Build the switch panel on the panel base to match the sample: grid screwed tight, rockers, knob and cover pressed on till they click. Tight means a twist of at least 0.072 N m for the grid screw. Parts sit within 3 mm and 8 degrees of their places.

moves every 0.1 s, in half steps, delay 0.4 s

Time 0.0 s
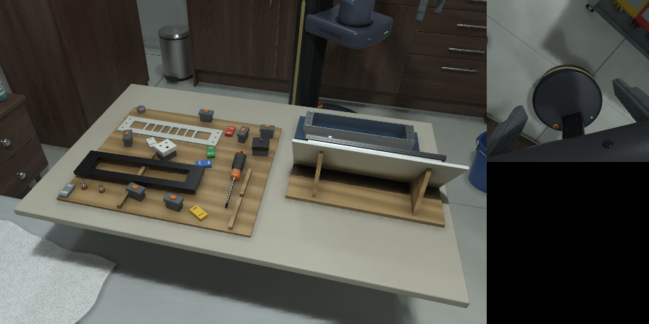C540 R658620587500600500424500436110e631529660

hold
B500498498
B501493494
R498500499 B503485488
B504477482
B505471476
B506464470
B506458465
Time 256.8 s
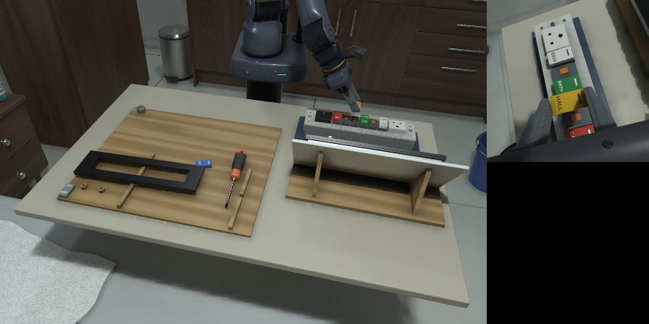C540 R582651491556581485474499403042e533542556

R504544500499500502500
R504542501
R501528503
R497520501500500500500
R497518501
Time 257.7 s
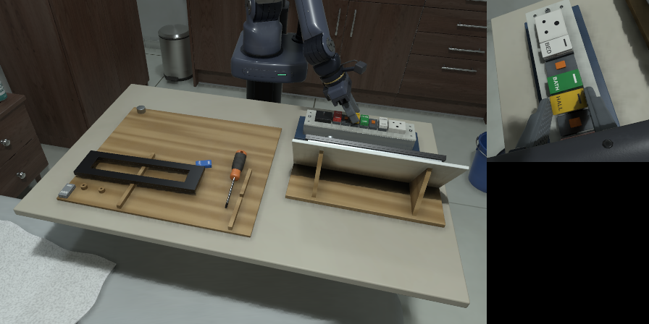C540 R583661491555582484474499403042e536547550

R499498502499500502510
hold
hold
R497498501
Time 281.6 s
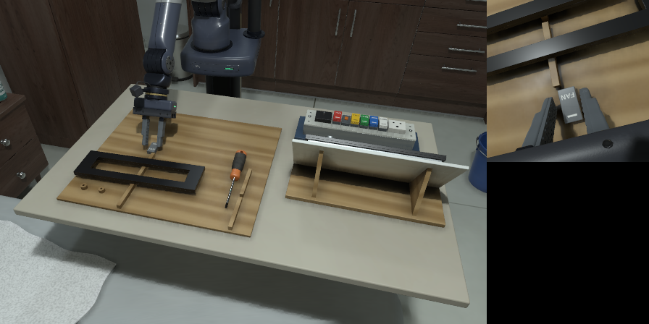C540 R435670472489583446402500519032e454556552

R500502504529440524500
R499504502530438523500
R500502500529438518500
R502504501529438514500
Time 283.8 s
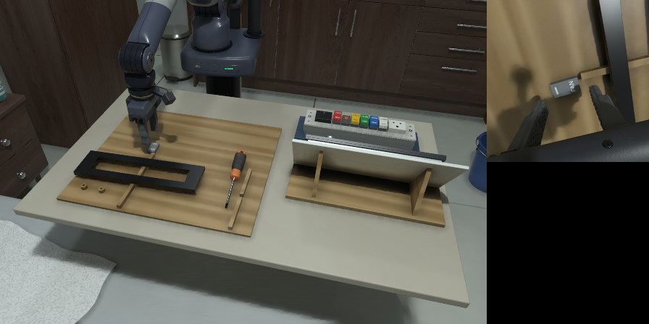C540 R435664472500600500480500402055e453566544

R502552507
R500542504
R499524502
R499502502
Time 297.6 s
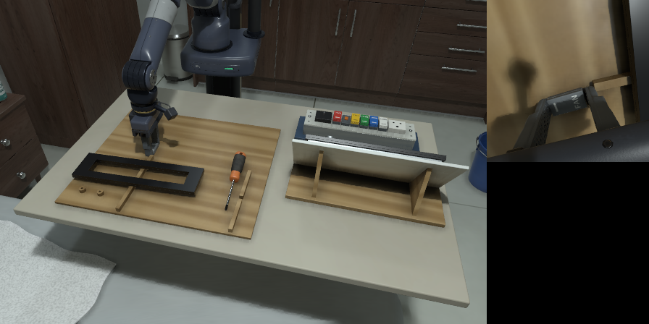C540 R435676472500600500482500402043e452571541

R499498502498500499490
hold
hold
hold
hold
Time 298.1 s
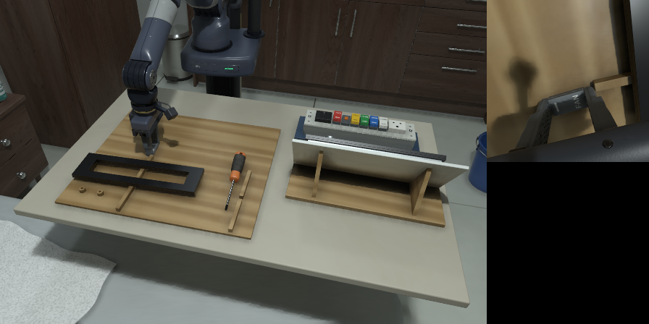C540 R435676472500600500482500402043e452571541

hold
R502468501500502500500
R502434501500508500500
R507406503500532500500
R519400506500560500500
R546412508500574500500
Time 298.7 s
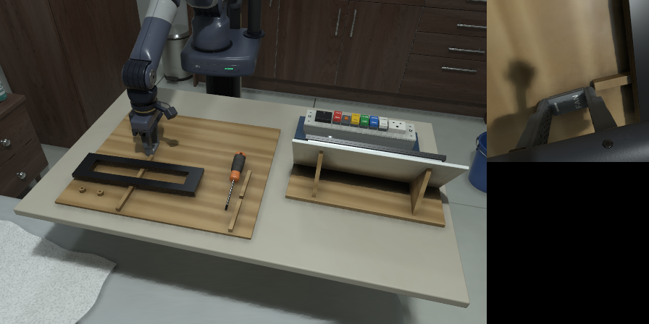C540 R435675472500600500482500402043e452571541

R573436512500578500500
R595464514502574501500
R607482517501572498500
R617494519501570498500
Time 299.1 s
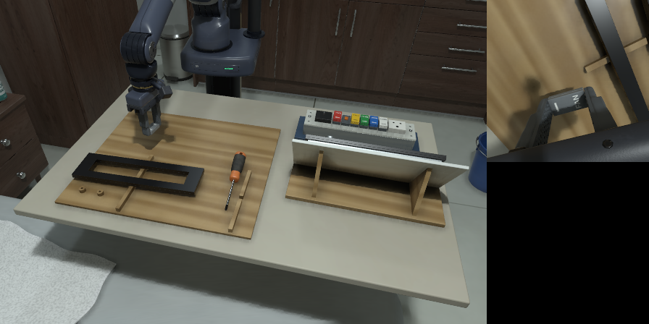C540 R440653473500600499446499416043e456559548

R619496519501570498500
R617498519500570500500
R616496518498568499500
R617498519499568497500
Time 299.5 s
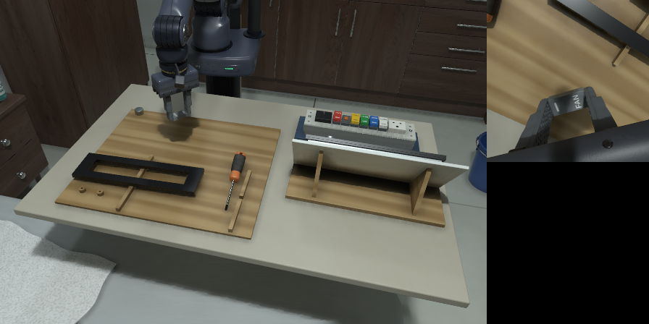C540 R459649476500600500413500450043e464555551

R619498519499570497500
R617498519500570500500
R617496519500570500500
R615496520499568497500
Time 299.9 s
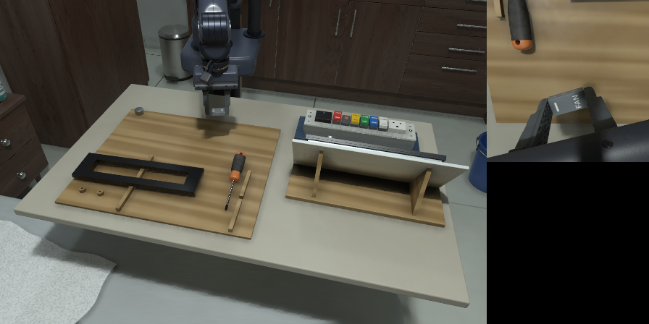C540 R485648479499600500400499499043e476552554

R617496521499568497500
R617496519501570498500
R617498519500570500500
R616498518498568499500
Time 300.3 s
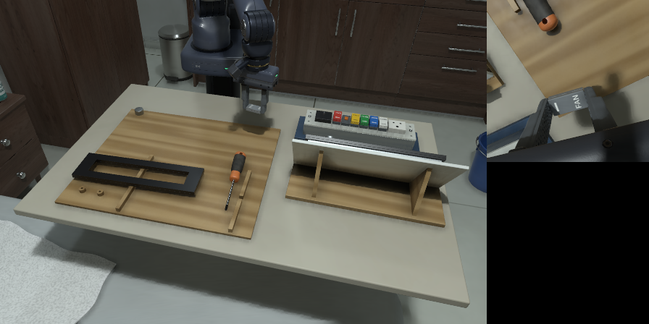C540 R511648483499600500413499549043e488553555

R617498519499570497500
R615496520499570497500
R613498519498568499500
R613500519500568500500
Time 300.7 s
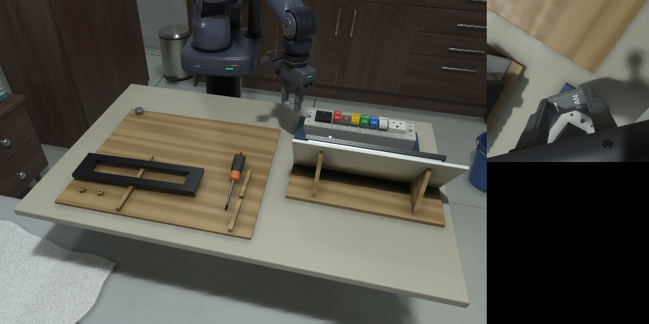C540 R536648486499600500448499585043e500557556

R605506518501566498500
R573518512499544497500
R540528507498522499500
R514520503
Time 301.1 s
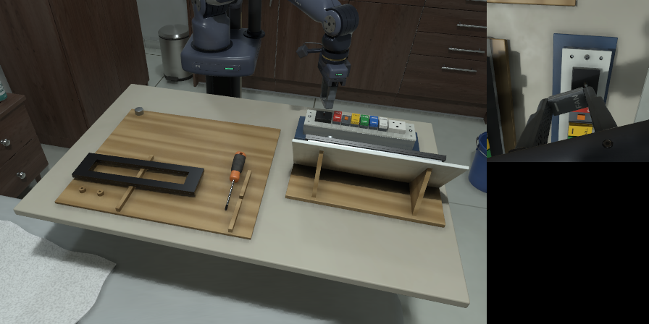C540 R562648490499600500497500600043e513565556

R503506503500502500500
hold
hold
hold
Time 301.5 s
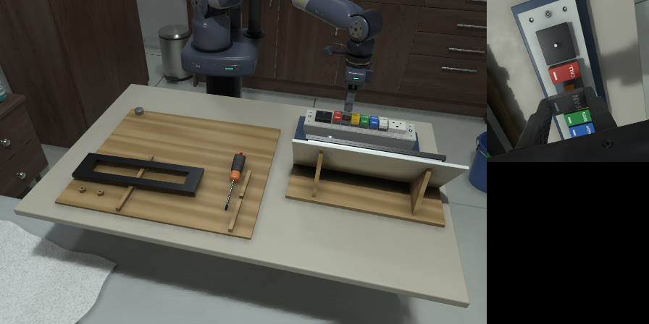C540 R575652492499600500525500597043e523576556

hold
hold
R496496500
hold
R497498501
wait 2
R499522504501500498500
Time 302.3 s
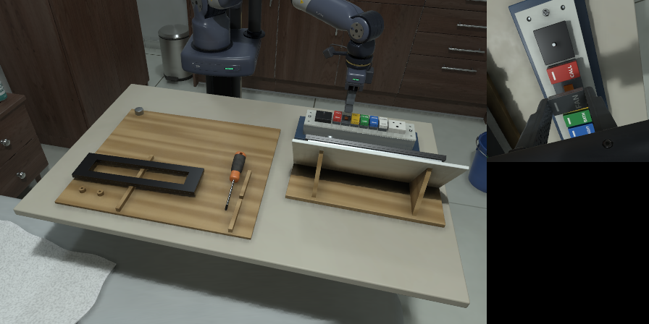C540 R575652492499600500525500597043e523576556

R500544504499498497500
R499546504
R499530502
R497522501
R499516502
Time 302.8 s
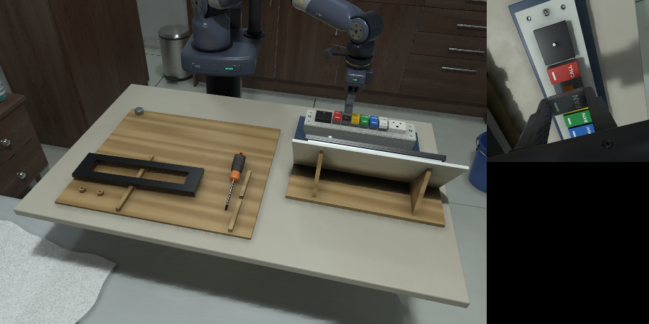C540 R575656492500600501525500597043e523577555

R499510502
hold
hold
R499504502
